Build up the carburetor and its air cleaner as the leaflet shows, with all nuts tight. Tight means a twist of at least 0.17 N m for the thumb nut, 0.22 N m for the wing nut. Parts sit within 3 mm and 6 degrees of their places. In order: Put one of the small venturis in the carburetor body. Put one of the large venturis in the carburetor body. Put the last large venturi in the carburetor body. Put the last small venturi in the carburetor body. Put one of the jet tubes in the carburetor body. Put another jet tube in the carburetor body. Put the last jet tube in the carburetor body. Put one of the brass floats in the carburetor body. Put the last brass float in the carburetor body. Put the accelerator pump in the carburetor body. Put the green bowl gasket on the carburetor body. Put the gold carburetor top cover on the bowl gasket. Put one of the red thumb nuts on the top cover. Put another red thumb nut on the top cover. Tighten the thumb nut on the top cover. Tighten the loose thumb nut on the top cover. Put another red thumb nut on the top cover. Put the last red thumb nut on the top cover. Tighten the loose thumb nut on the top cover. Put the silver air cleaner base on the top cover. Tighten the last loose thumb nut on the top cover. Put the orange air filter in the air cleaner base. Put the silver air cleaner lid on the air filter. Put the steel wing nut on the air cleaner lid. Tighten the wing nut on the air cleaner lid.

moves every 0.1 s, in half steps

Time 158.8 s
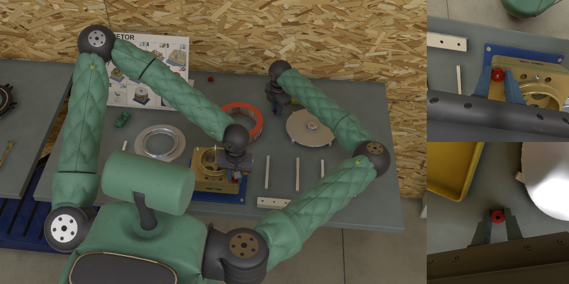C549 R554871608498600499555500417024e614812500 L510847508499600500404499528023e405735549

L498496497500618500500
L498496497500618500500
L498498497500616500500e489568537
L498498497497616499500
L497496495497618499500e493566529
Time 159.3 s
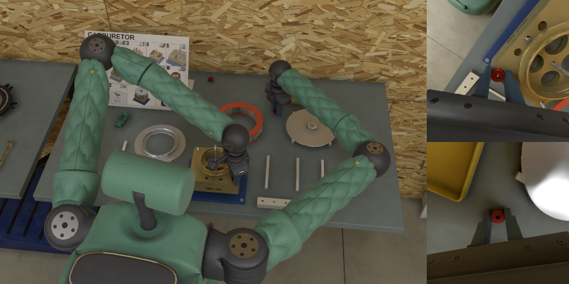C549 R554871608498600499555500417024e614812500 L510847508499600501476499597023e402750558

L498496494498618501500
L498496494499618498500e494558523
L500496493497616499500
L500496493497618499500
L500496493498620501500e499556520
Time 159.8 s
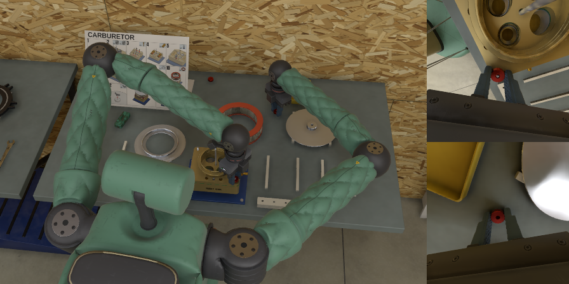C549 R554871608498600498555500417024e615812499 L510847507500600501572500569023e401762563

L500496493497618499500
L500496493497618499500e497552517
L497496492497618499500
L497494492498616501500
L497494492498618501500e496544512
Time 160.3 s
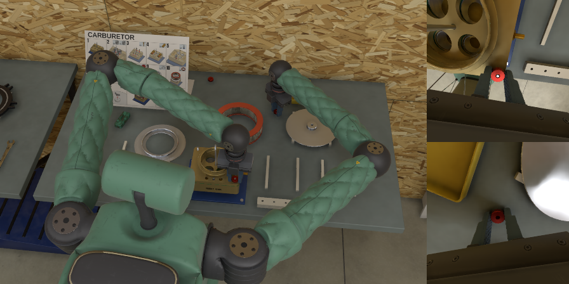C549 R554871608498600498555500417024e615812499 L509847507500600501596500472023e401772566

L497494492498618501500e498544511
L497494492498620501500e499544510
L497494492498618501500e499544510
L497494492498620501500e497540509
L497494492498618501500e498540508
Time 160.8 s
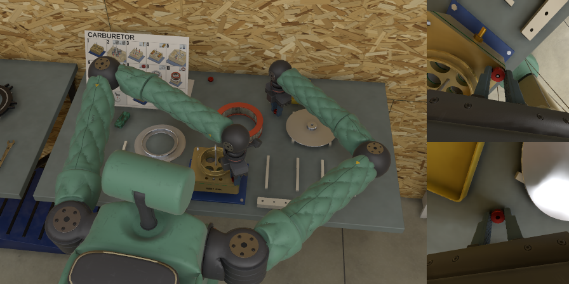C549 R554871608498600499555500417024e615812499 L509847508500600501523500403023e401780568

L497494492498618501500e500540507
L497494492498606501515e502536506
L497494492498566501509
L498494494498526501500
hold
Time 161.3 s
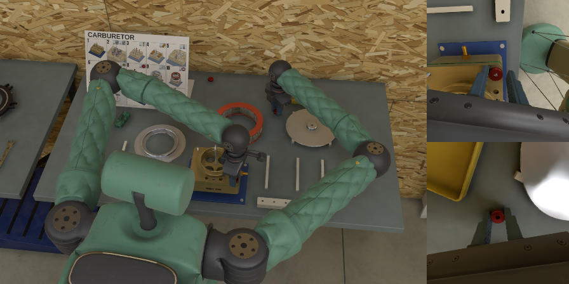C549 R554870608498600499555500417024e615812499 L509847507500600500463500407032e401785569

hold
hold
L497498499502488499500
L496498498502448499500
L498498497500408500500e494488499
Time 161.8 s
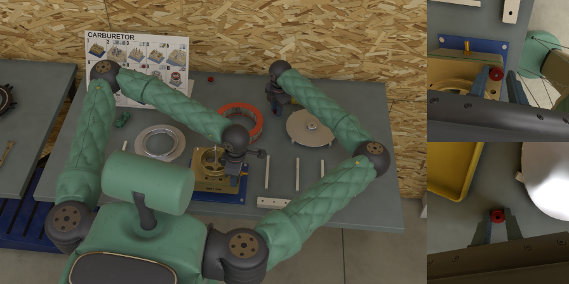C549 R554871608498600498555500417024e614812500 L508847508500600500487500401032e401785569

L499496498500388500500
L497496499500386500500
L497496499500384500500e495478496
L497498499500386500500
L499496498502384499500
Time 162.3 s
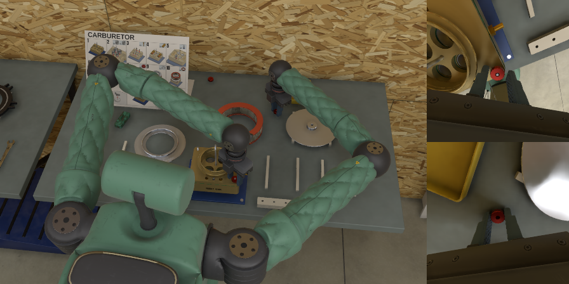C549 R554871608498600499555500417024e614812500 L509847507500600500578500438032e401777567

L498498497502384499500e497476495
L496496498500384500500
L497496499500382500500e497472492
L497498499500384500500
L499496498502384499500e499470491
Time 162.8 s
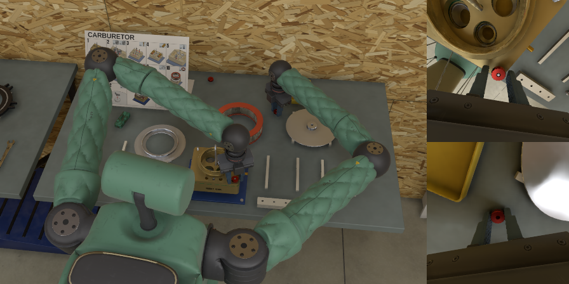C549 R554871608498600499555500417024e614812500 L509847506500600500593500537032e401768565

L499496498500384500500
L499496498500384500500e501468490
L499498498502384499500
L498498497502384499500e503464486
L498496497500382500500
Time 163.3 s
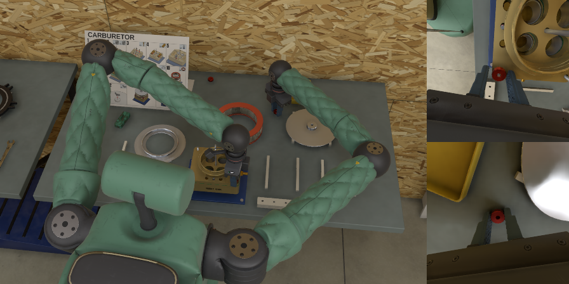C549 R554871608498600498555500417024e614812500 L510847507499600500524500597032e402757561

L496496498500384500500
L497496499502384499500e503460483
L497498499502384499500
L499498498500382500500e510456479
L498498497500384500500
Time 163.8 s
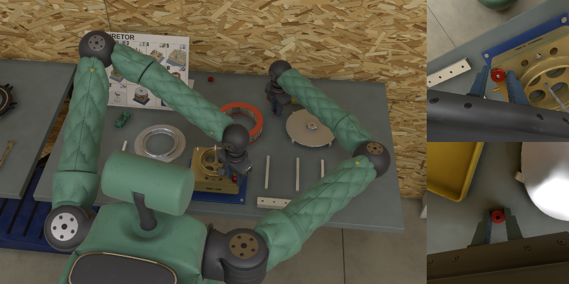C549 R554871608498600498555500417024e614812500 L510847508499600500421500561032e403745555

L499496498500384500500
L499496498500386500500e514454471
L499498498500386500500
L498496497502382499500
L498496497502384499500
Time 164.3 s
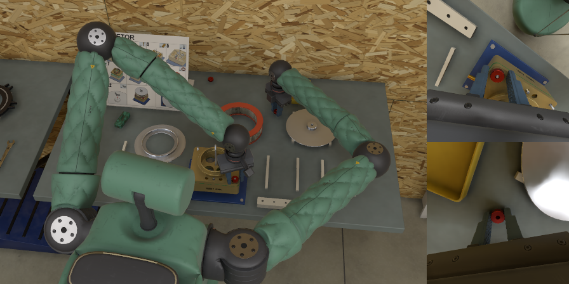C549 R554871608498600498555500417024e614812500 L509847508500600500407500463032e407730545

L497496499500394500500
L497496499500434500500
L497496499500476500500
hold
hold
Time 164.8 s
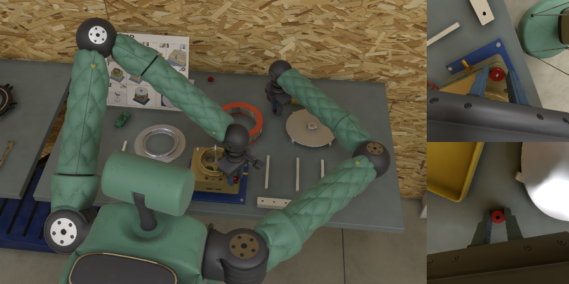C549 R554871608498600498555500417024e614812500 L509847508500600500429500430032e409722539

hold
L498498497500500500468
hold
L499498498
hold
hold
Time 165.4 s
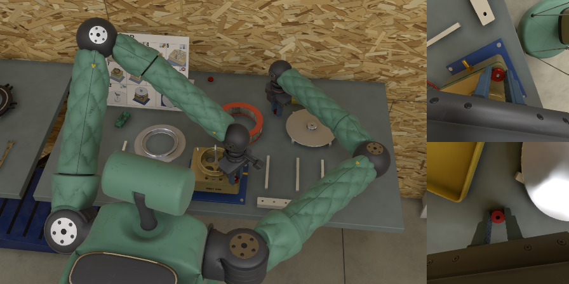C549 R554871608498600498555500417024e614812500 L509847508500600500429500429023e409722539

L497496495500530500500
L497496495500576500500
L497496495500606500500
L497496495500614500500e484574554
L497496495498616501500
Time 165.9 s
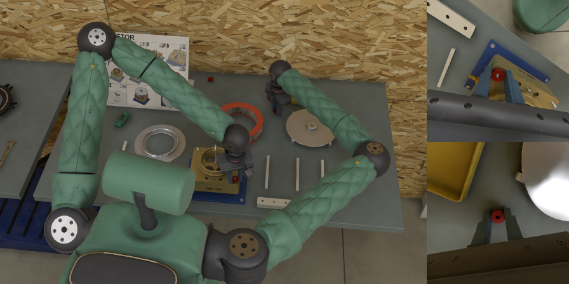C549 R554871608498600498555500417024e614812500 L510847508500600500401500486023e406732547

L497496495498618501500e485576549
L497496495497618499500
L497496495497618499500e485568539
L497496495497616499500
L499496496500618500500
